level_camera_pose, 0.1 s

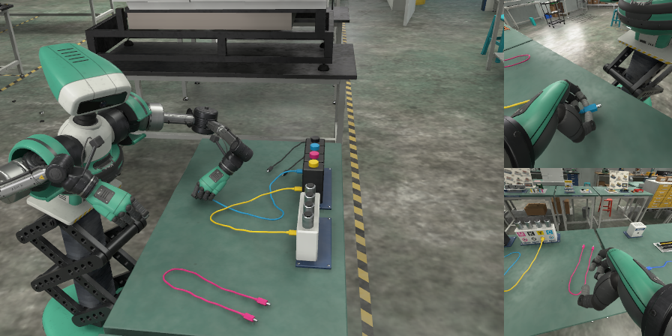R -308 708 1073, 32 84 44, 80 0 -59, 19, tips 17 23 106, 17 71 107, 6 44 74, -10 41 66, -22 39 60. L -206 921 1503, -40 87 30, 59 0 81, 2, tips 17 -34 106, 18 -57 107, 6 -45 63, -10 -42 56, -22 -42 51. Base. Camera 1754, -1 48 88, 100 3 0
R423677518532584544580500441019t500500500i500500500m500500500r500500500l500500500 L448730626460587530559500581002t500500500i500500500m500500500r500500500l500500500 B500500500

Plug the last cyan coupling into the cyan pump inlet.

Rt501500499 L449722626460587530559500581000t501492496i501509496r500499499l501500501
